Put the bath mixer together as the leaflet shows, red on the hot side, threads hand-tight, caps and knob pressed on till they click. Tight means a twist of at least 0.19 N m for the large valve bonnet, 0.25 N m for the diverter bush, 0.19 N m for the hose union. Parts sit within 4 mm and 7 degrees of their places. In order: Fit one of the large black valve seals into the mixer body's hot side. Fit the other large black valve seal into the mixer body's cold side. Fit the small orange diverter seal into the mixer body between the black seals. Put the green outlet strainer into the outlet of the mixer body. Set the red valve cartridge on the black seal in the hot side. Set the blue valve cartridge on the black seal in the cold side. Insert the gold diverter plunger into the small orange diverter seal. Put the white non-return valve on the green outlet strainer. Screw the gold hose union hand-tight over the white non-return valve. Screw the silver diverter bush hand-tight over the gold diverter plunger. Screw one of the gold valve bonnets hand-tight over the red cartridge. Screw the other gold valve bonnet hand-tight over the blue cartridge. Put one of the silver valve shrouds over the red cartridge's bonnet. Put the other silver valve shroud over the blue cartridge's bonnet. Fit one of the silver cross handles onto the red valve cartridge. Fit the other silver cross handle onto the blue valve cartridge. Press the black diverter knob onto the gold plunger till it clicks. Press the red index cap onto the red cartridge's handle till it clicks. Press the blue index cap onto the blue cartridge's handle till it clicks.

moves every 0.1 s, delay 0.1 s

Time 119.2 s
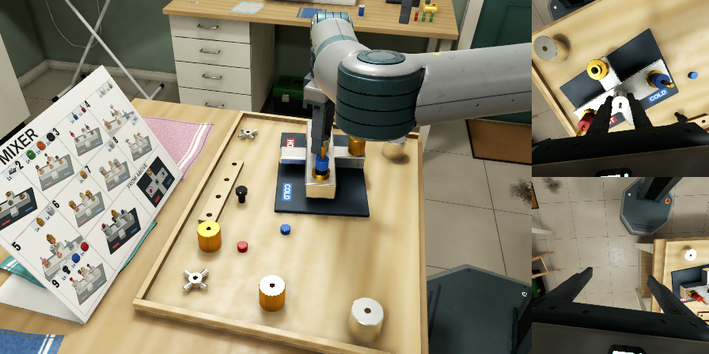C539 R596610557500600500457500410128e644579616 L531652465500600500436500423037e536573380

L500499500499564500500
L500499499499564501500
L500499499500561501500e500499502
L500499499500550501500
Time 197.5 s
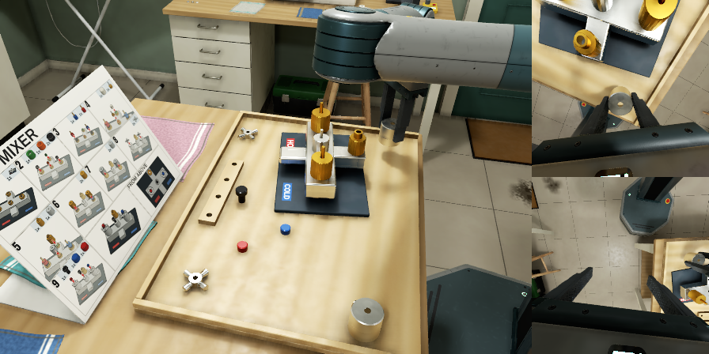C539 R596610557500600500457500410128e644580616 L572649483500600500465500594051e532565409

L448439504
L444444504500500501500
L442449504
L441458505e504483493
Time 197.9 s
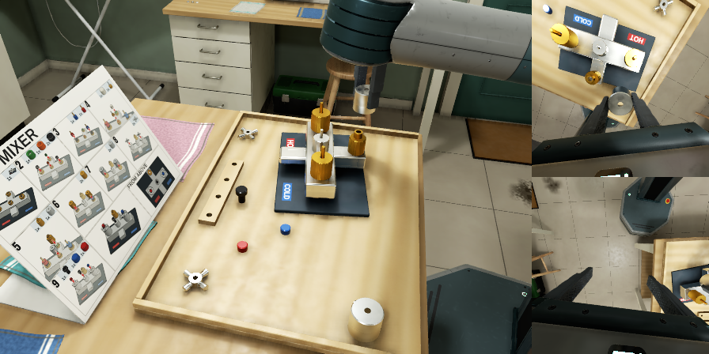C539 R596610557500600500457500410128e644580616 L552629484501600500465500594051e534556402

L442470505e502490499
L454496504e499502503
L469521502e496516504
L484537500e495523504
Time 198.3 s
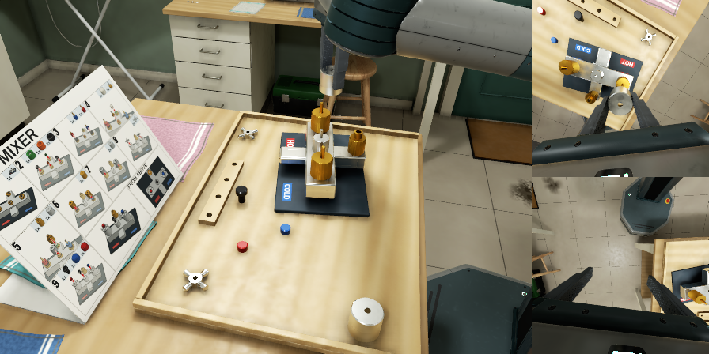C539 R596610557500600500457500410128e644580616 L535625486501600500465500594051e534555401

L494539499e496522502
L499526499
L501513498
hold
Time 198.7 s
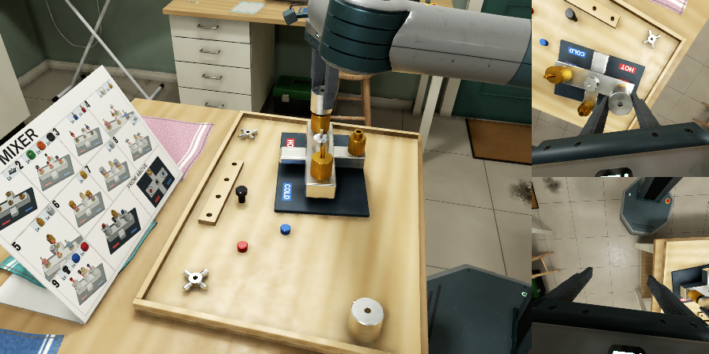C539 R596610557500600500457500410128e644580616 L533636486500600500465500594051e533560401

hold
hold
L501499500
L501500501
L501501503
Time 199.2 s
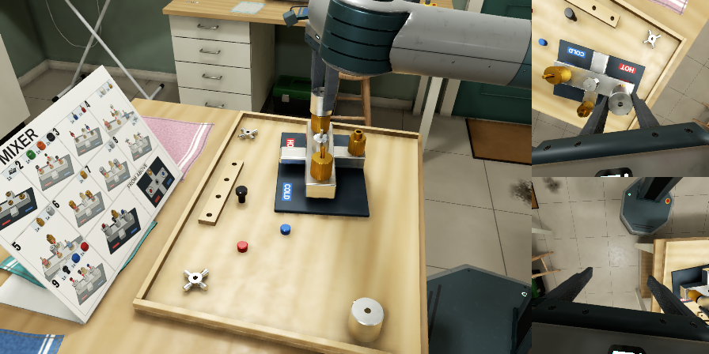C539 R596610557500600500457500410128e644580616 L533636486500600500465500594051e533560402

L501503503
L501505502
L501506500
L501506499
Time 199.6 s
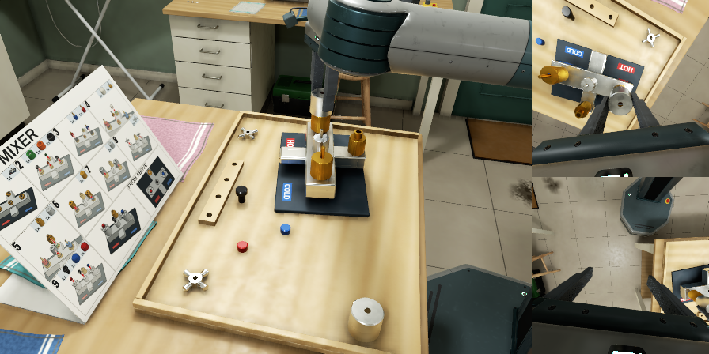C539 R596610557500600500457500410128e644580616 L533638487500600500465500594051e533562403

L501505499
L501504499
L502503500
L502503500
